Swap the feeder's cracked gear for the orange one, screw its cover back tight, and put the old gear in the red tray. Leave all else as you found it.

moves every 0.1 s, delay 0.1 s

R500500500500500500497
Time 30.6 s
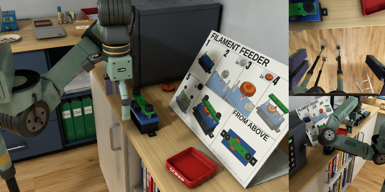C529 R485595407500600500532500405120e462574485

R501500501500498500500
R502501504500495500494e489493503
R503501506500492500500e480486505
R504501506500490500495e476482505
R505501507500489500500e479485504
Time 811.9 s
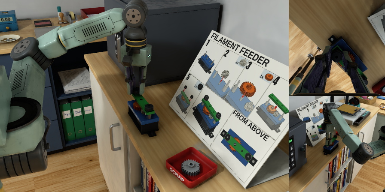C529 R494609457500600500592500462023e411582460

R500499500500532500500
R500499500500531500500
R500499500500531500500
R500499500500531500500
R500499500500528500500
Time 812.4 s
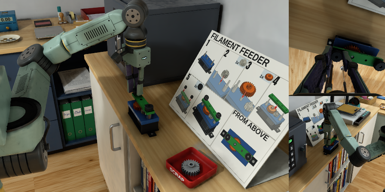C529 R494609457500600500556500417023e414588462

R500499500500517500500
hold
hold
R500500500500500500515
R500500500500500500514
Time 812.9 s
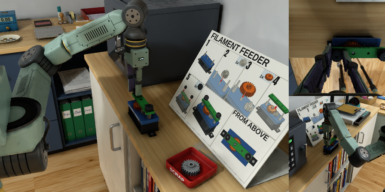C529 R494609457500600500537500407023e414589463

hold
hold
hold
hold
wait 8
R500500500500497500500
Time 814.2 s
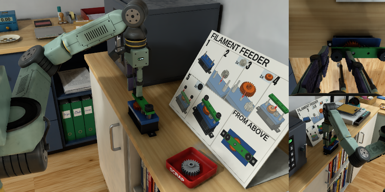C529 R494609457500600500538500407037e414590463

R500500500500486500500
R500500500500475500500
R500500500500470500500
R499500500500469500500
R500500501500469500500
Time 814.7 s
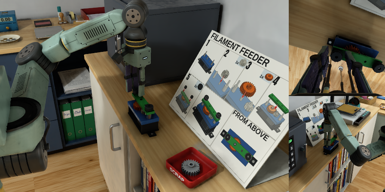C529 R494609457499600500569501427037e413587462

R500499500500469500500
R500500500500470500500
R500500500500470500500
R499500500500472500500
R499500500500483499500
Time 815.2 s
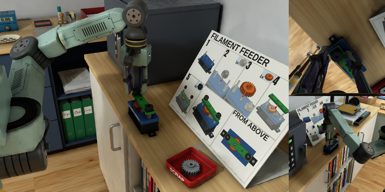C529 R494609457499600500597501477037e411581460

hold
R500500500500500500500
hold
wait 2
R501500500
hold
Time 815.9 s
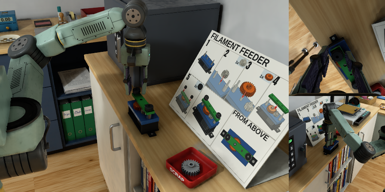C529 R494609457500600500599500486037e410580459

R500500500
hold
R500500500500500500462
hold
hold
hold
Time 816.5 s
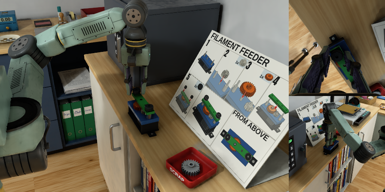C529 R494609457500600500599500486029e410580460

hold
hold
hold
hold
hold
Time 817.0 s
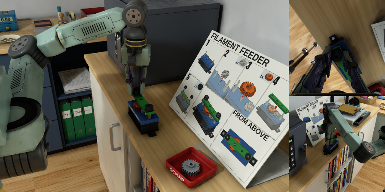C529 R494609457500600500599500486023e410580460

hold
hold
hold
hold
hold
hold
hold
hold
R500500500
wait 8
R500500500500503500500
R500500500500514500500
R500500500500525500500
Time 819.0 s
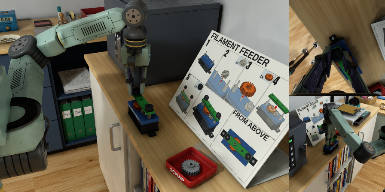C529 R494609457500600500598500481023e410580460

R500500500500530500500
R500500500500531500500
R500500500500531500500
R500500500500531500500
R500500500500531500500
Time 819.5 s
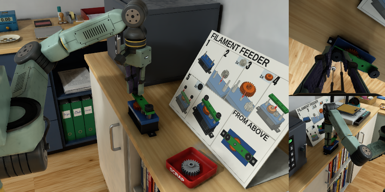C529 R494609457500600500573500432023e412586462

R500500500500531500500
R500500500500528500500
R500500500500517500500
hold
hold
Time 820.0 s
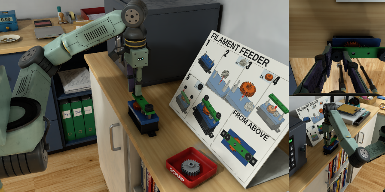C529 R494609457500600500537500407023e414590463

R500500500500500500514
hold
hold
hold
hold
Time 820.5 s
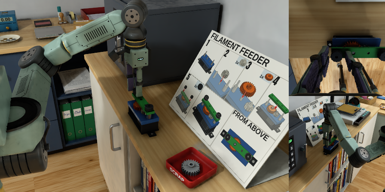C529 R494609457500600500537500407037e414590463

hold
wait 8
R500500500500497500500
R500500500500486500500
R500500500500475500500
R500500500500470500500
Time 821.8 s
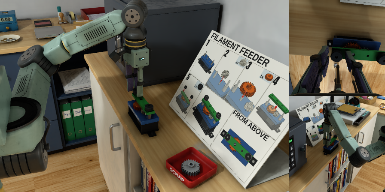C529 R494609457500600500550500413037e414589463

R500500500500469500500
R500500501500469500500
R500500501500469500500
R499500500500469500500
R500500500500470500500
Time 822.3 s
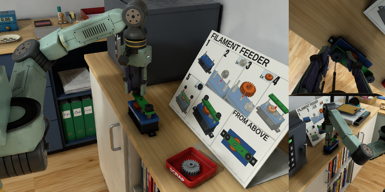C529 R494609457500600500589501455037e411584461

R500499500500473500500
R500500500500484499500
hold
R500500500500499500500
hold
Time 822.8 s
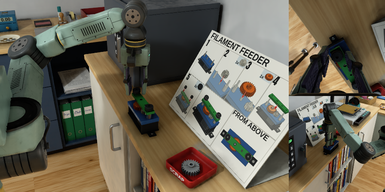C529 R494609457500600501599500486037e410580460

hold
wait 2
R500500499500501500462
hold
R500500500500500500500
hold
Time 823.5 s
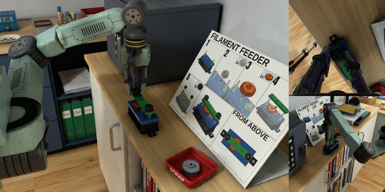C529 R494609457500600501599500485026e410580460

hold
hold
hold
hold
hold
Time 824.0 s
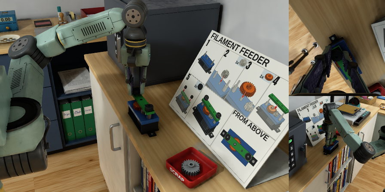C529 R494609457500600500599500486023e410580460

hold
R500500500
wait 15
R500500500500503500500
R500500500500514500500
R500500500500525500500
R499500500500531500500
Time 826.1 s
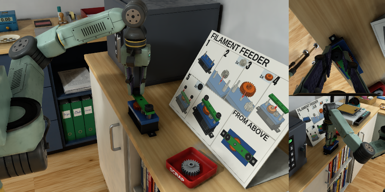C529 R494609457500600500597500477023e410581460

R499500500500532500500
R499500500500531500500
R500500500500531500500
R500500500500530500500
R500500500500531500500
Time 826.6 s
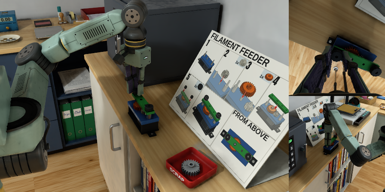C529 R494609457500600500569500428023e413588462

R500500500500528500500
R500500500500517500500
hold
hold
R500500500500500500515
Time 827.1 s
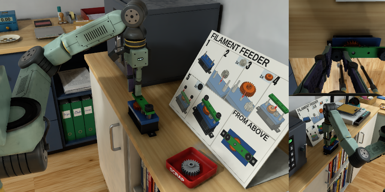C529 R494609457500600500537500407023e414590463

R500500500500500500514
hold
hold
hold
hold
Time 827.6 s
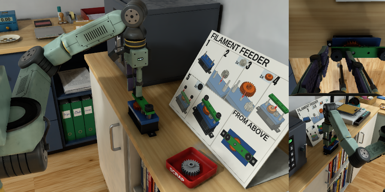C529 R494609457500600500537500407037e414590463

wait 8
R500500500500497500500
R500500500500486500500
R500500500500475500500
R500500500500470500500
R500500501500469500500
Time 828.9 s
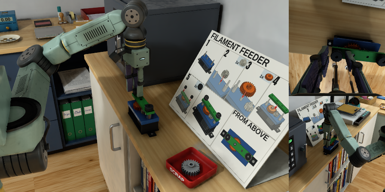C529 R494609457500600500554500416037e413588462

R500500501500469500500
R500500500500469500500
R500500500500469500500
R500500500500469500500
R500499500500472500500
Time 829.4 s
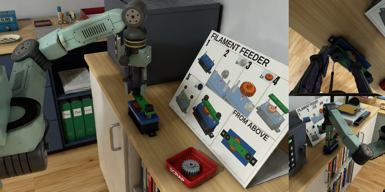C529 R494609457500600500592500460037e411583461

R501500500500484499500
hold
R500500500500499500500
hold
hold
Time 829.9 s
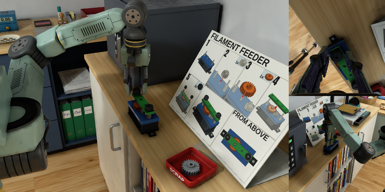C529 R494609457500600500599500486037e410580460

hold
hold
R499500500500500500462
hold
R500500500
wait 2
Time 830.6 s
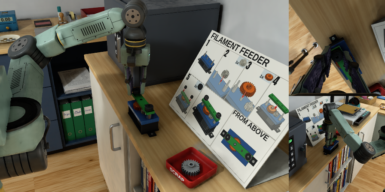C529 R494609457500600500599500486025e410580460

hold
hold
hold
hold
hold
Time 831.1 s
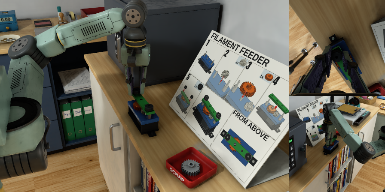C529 R494609457500600500599500486023e410580460

hold
hold
R500500500
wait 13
R500500500500503500500
R500500500500515500500
R500500500500526500500
R500500500500530500500
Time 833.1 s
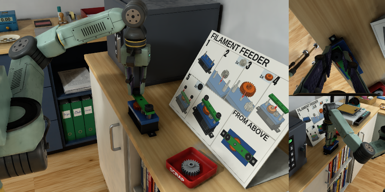C529 R494609457500600500597500477023e410581460

R500500500500531500500
R500500500500531500500
R500500500500530500500
R500500500500531500500
R500500500500531500500
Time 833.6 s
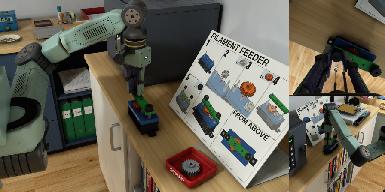C529 R494609457500600500569500428023e413588462

R500500500500528500500
R500500500500517500500
hold
hold
R500500500500500500514e497493498
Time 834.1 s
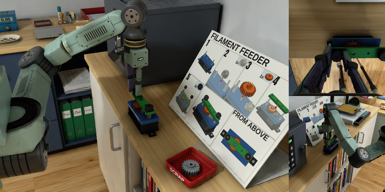C529 R494609457501600500537500407023e414590463

hold
hold
hold
hold
hold
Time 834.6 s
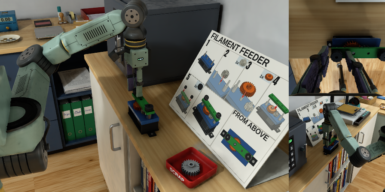C529 R494609457501600500537500407037e413589462

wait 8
R500500500500500500462
hold
hold
hold
hold
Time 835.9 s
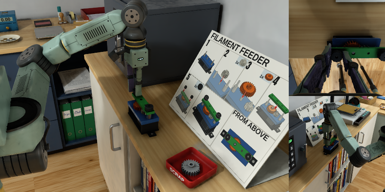C529 R494609457501600500537500407024e413589462

hold
hold
hold
hold
hold
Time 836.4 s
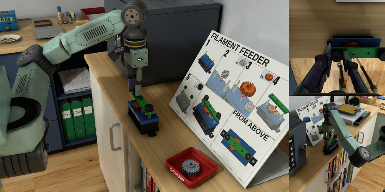C529 R494609457501600500537500407023e413589462

hold
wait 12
R500500500500500500515
R500500500500500500514
hold
hold
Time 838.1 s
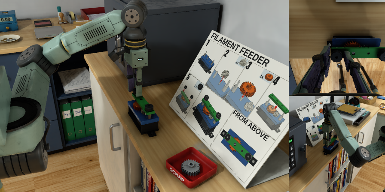C529 R494609457501600500537500407034e413589462

hold
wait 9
R500500500500497500500
R500500500500486500500
R500500500500475500500
R500500500500470500500
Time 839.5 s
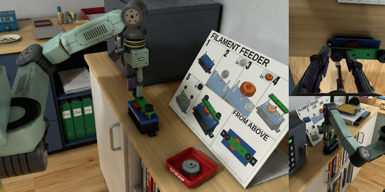C529 R494609457501600500545500411037e413588462

R500500500500469500500
R500500500500469500500
R500500500500469499500
R500500500500469500500
R500500500500469500500
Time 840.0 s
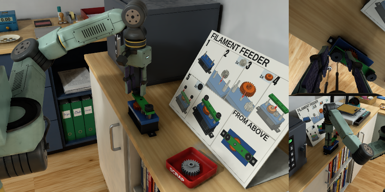C529 R494609457500600501587500450037e410583460

R500500500500472500500
R500500500500484499500
hold
hold
hold
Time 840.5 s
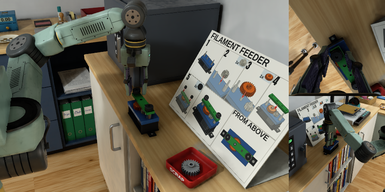C529 R494609457501600501599499486037e409579459

hold
hold
hold
R500500500500500500462
hold
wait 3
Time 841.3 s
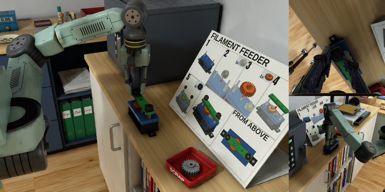C529 R494609457501600501599499485024e409579459

hold
hold
hold
hold
hold
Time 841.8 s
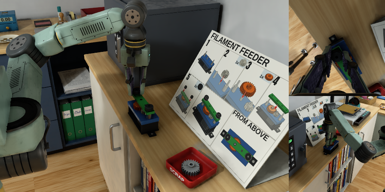C529 R494609457501600501599499485023e409579459

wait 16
R500499500500501500500
R500499500500507500500
R500499500500513500500
R500499500500515500500
R500499500500515500500
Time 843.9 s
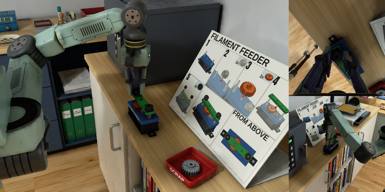C529 R494609457501600501597500476023e409580459

R500499500500516500500
R500499500500516500500
R500499500500515500500
R500499500500515500500
R500499500500515500500
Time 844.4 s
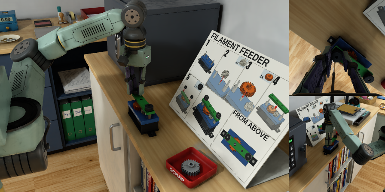C529 R494609457501600501586500449023e410583461

R500499500500516500500
R500499500500516500500
R500499500500515500500
R500499500500515501500
R500499500500515501500
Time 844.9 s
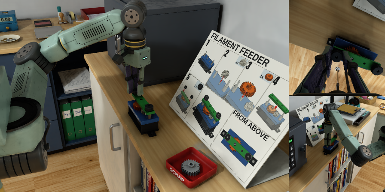C529 R494609457501600500568500426023e412587462

R500499500500516500500
R500499500500515500500
R500499500500515500500
R500499500500514500500
R500499500500509500500
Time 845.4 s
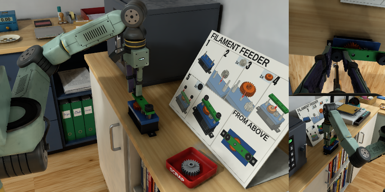C529 R494609457501600500544500410023e413590463

hold
hold
R500500500500500500514
hold
hold
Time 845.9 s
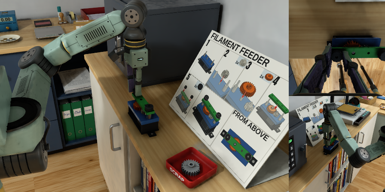C529 R494609457501600500537500407023e414590463

hold
hold
hold
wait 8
R500500500500497500500
R500500500500486500500
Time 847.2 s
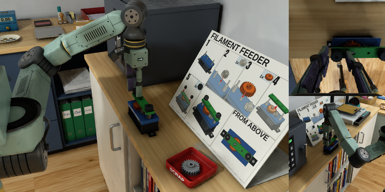C529 R494609457501600500537500407037e414590463

R500500500500475500500
R500500500500470500500
R500500500500469500500
R500500500500468500500
R500499500500469500500
